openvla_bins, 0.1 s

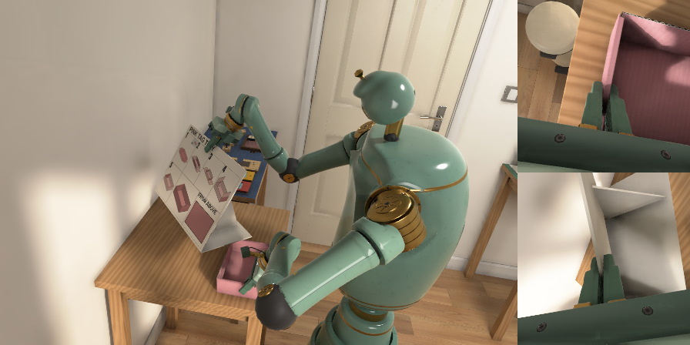R -174 -81 1394, -65 64 40, 69 28 67, 3. L -44 352 1210, -57 68 46, 16 -45 88, 6. Base. Camera 910, 9 -88 -46

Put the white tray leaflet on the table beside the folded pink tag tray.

133 125 130 129 117 122 1 128 128 128 128 128 128 0 128 128 128
